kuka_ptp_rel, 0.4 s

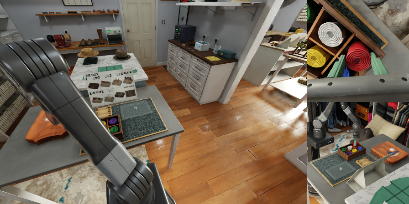R joints -38 40 97 0 43 -7, 455 221 100, 0 0 -100, -71 71 0, 55. Torso joints 472. Base. Camera -89 -27 728, 72 -25 -64, -33 -94 0

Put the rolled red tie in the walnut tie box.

PTP_REL {A1 0.12, A2 0.31, A3 0.14, A4 0.00, A5 -0.45, A6 -0.12}
GRIP(44.7)
